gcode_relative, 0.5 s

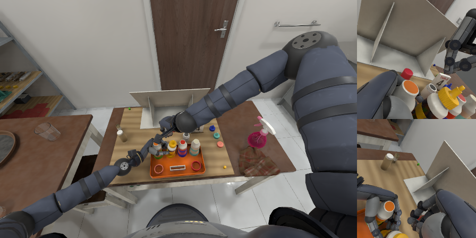R 456 14 186, 0 0 -100, 84 55 0, 0, tips 15 50 121, 24 51 124, 3 46 123, -9 40 60, -21 40 54. L 449 27 89, 1 -93 -36, -100 -1 0, 27, tips 17 -15 125, 21 -58 126, 4 -58 126, -12 -53 122, -28 -59 109. Base. Camera 127 -6 701, 63 -6 -77, -9 -100 0

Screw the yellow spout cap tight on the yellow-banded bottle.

T1 G91 G1 X-9.5 Y-1.8 Z3.4 A-0.3 B0.2 C30.8 S25.1
T1 M100 (thumb) -3.3 -39.8 9.6
T1 M100 (index) 2.3 27.3 4.5
T1 M100 (middle) 1.6 30.2 6.0
T1 M100 (ring) 0.2 -0.2 5.2
T1 M100 (little) -0.3 -0.9 4.9
T2 G91 G1 X-1.5 Y-3.4 Z-0.4 A0.0 B0.0 C0.0 S45.9
T2 M100 (thumb) -0.5 13.4 0.0
T2 M100 (index) -0.2 -17.3 0.7
T2 M100 (middle) -0.3 -18.3 1.9
T2 M100 (ring) 0.0 -13.2 0.0
T2 M100 (little) -0.1 -11.6 -0.1
